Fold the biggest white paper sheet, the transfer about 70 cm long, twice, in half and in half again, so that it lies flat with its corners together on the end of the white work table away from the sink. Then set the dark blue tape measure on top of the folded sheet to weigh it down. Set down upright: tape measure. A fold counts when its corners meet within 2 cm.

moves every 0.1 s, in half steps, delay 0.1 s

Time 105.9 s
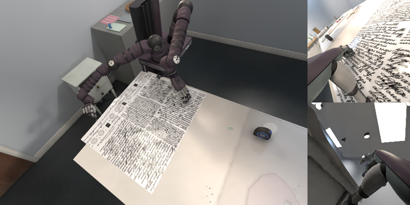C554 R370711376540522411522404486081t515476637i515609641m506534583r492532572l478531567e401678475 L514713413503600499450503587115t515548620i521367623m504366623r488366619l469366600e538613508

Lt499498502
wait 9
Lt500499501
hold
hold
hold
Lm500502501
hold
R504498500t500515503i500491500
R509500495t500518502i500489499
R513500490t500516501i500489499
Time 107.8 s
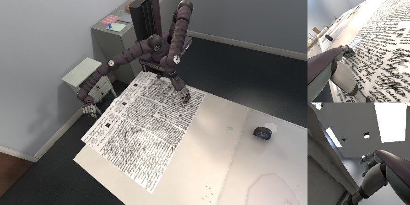C554 R370711376540522411522404486070t515484639i515603641m507535580r491532570l478531563e401678475 L514713413503600499450503587115t515548620i521367623m504367623r488366619l469366600e538613508

R518500484t500510500i500489500
R523500481t500512500i500487500
R523500479t500512500i500487500
R525500479t500512500i500488500
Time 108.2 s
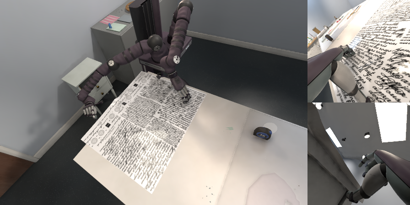C554 R372711373540522411522404486049t515498640i515590641m507535580r491532570l478531563e401678474 L514713413503600499450503587115t515548620i521367623m504367623r488366619l469366600e538613508

R523498479t500509500i500488500
R523498481t500506500i500488500
R518500482t500504500i500489500
R516500486t500503500i500495500
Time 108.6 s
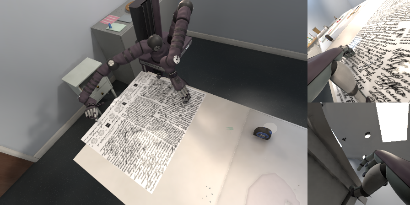C554 R376712369540522411522404486028t515511640i515574640m507535580r491532570l478531563e401677473 L514713413503600499450503587115t515548620i521367623m504367623r488366619l469366600e538613508

Rt500504500i500497500
Rt500498500i500496499m500500499r500501499
Ri500499500m500501500
Rt500503500i500497500 Lm500501500
